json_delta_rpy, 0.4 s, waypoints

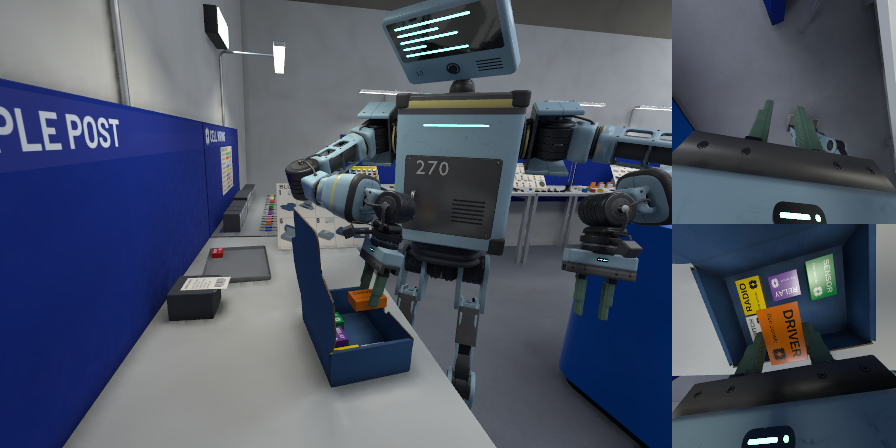R 438 -114 121, 17 -18 -97, -74 -67 -1, 49. L 328 323 139, 27 -1 -96, -1 -100 0, 30. Base. Camera 1091 87 460, -89 -39 -25, -41 91 3

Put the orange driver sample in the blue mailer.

{"right": {"position": {"x": 0.7, "y": -1.8, "z": -45.8}, "rotation": {"roll": 0.0, "pitch": 0.1, "yaw": -0.2}, "grip": 0.42}, "left": {"position": {"x": 0.6, "y": 0.1, "z": -0.3}, "rotation": {"roll": -0.2, "pitch": 0.1, "yaw": -0.4}}, "base": {"forward": 0.2, "left": 0.0, "turn_left": 0.0}}
